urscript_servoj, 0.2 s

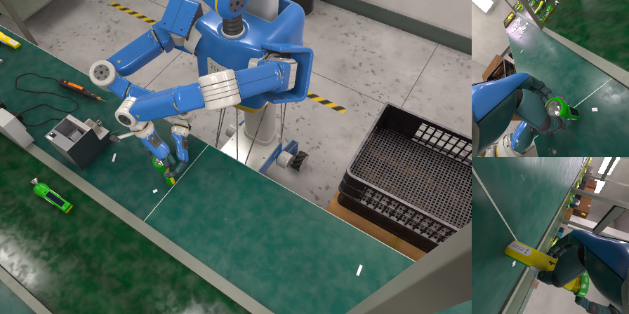R joints 70 41 -90 132 -2 -83 25, 499 0 853, 83 -30 -47, 33 94 -1, 31, tips 15 23 124, 20 69 125, 4 69 126. L joints 123 27 -112 91 121 -86 163, 506 0 931, 1 -18 -98, 4 -98 19, 45, tips 17 -16 125, 21 -75 125, 4 -76 125. Torso joints 505. Base. Camera 839 637 2023, -39 -34 -86, -59 81 -5
servoj([1.2264, 0.7186, -1.5662, 2.3118, -0.0324, -1.4493, 0.4405]) # right
rq_move(173) # right
set_thumb([0.015, 0.023, 0.124]) # right
set_index([0.020, 0.069, 0.125]) # right
set_middle([0.004, 0.069, 0.126]) # right
servoj([2.1533, 0.4731, -1.9486, 1.5829, 2.1155, -1.4963, 2.8422]) # left
rq_move(137) # left
set_thumb([0.017, -0.016, 0.125]) # left
set_index([0.021, -0.075, 0.125]) # left
set_middle([0.004, -0.076, 0.125]) # left
set_torso([0.505])
set_base([0.000, 0.000, 0.0000])

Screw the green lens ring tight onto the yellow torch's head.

servoj([1.2268, 0.7167, -1.5660, 2.3113, -0.0303, -1.4487, 0.4398]) # right
rq_move(212) # right
set_thumb([0.018, 0.056, 0.112]) # right
set_index([0.020, 0.047, 0.118]) # right
set_middle([0.004, 0.058, 0.122]) # right
servoj([2.1558, 0.4042, -1.9630, 1.5243, 2.1203, -1.5619, 2.8392]) # left
rq_move(175) # left
set_thumb([0.017, -0.037, 0.121]) # left
set_index([0.020, -0.061, 0.123]) # left
set_middle([0.005, -0.067, 0.123]) # left
set_base([0.000, 0.000, -0.0002])
